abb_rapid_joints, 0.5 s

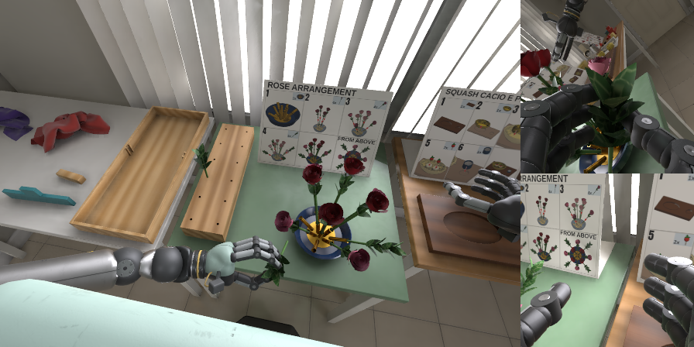R joints -19 39 34 116 -52 -6 141, 539 -409 255, 85 36 -38, 38 -93 -2, 66, tips 0 -43 145, 23 41 146, 0 41 146, -23 41 146. L joints 0 61 -57 124 -7 22 66, 294 18 173, 20 -98 -7, -65 -8 -75, 24, tips 0 21 145, 23 -12 146, 0 -21 146, -23 -18 146. Torso joints 780. Base. Camera 125 13 739, 59 11 -80, 18 -98 0
T_ROB_R: MoveAbsJ [-19.4,39.4,34.1,115.6,-52.4,-5.9,141.2], vmax, fine, tool0;
T_ROB_R: g_MoveTo 65.8;
T_ROB_R: Set_thumb [0.0,-42.6,144.6];
T_ROB_R: Set_index [23.0,41.0,146.3];
T_ROB_R: Set_middle [0.0,40.9,146.5];
T_ROB_R: Set_ring [-23.0,40.6,146.3];
T_ROB_L: MoveAbsJ [-0.2,61.2,-57.3,123.7,-7.5,22.2,65.9], vmax, fine, tool0;
T_ROB_L: g_MoveTo 24.0;
T_ROB_L: Set_thumb [0.0,20.7,145.0];
T_ROB_L: Set_index [23.0,-11.8,146.2];
T_ROB_L: Set_middle [0.0,-20.9,146.4];
T_ROB_L: Set_ring [-23.0,-17.7,146.3];
Set_torso [780.2];
Set_base [0.0,0.0,0.0];

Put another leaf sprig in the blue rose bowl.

T_ROB_R: g_MoveTo 66.5;
T_ROB_R: Set_thumb [0.0,-42.3,144.6];
T_ROB_R: Set_index [23.0,41.8,146.2];
T_ROB_R: Set_middle [0.0,41.5,146.4];
T_ROB_R: Set_ring [-23.0,40.4,146.3];
T_ROB_L: MoveAbsJ [4.7,51.1,-62.3,117.5,-14.9,24.4,55.5], vmax, fine, tool0;
T_ROB_L: g_MoveTo 8.9;
T_ROB_L: Set_thumb [0.0,11.7,142.0];
T_ROB_L: Set_index [23.0,-8.2,144.6];
T_ROB_L: Set_middle [0.0,-12.9,143.7];
T_ROB_L: Set_ring [-23.0,-12.0,144.4];
